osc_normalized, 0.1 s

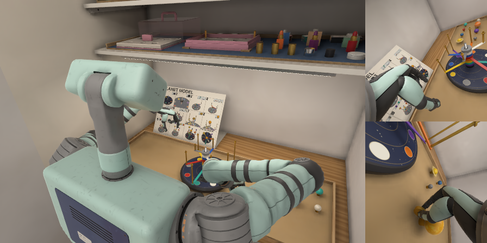R 416 -157 36, -11 -35 -93, 95 -31 0, 0, tips 12 32 104, 13 47 106, 6 37 57. L 531 236 196, -8 -15 -98, -87 50 0, 32, tips 13 -9 105, 13 -69 105, 5 -36 63. Base. Camera -220 -345 737, 72 50 -48, 54 -84 -6

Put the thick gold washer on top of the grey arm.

[0.000, 0.000, 0.000, 0.000, 0.000, 0.000, 1.00, 0.000, 0.000, 0.000, 0.000, 0.000, 0.000, 0.000, 0.000, 0.000, 0.000, 0.000, 0.000, 0.000, 0.000, 0.000, 0.21, 0.000, 0.000, 0.000, 0.000, 0.000, 0.000, 0.000, 0.000, 0.000, 0.000, 0.000, 0.000]
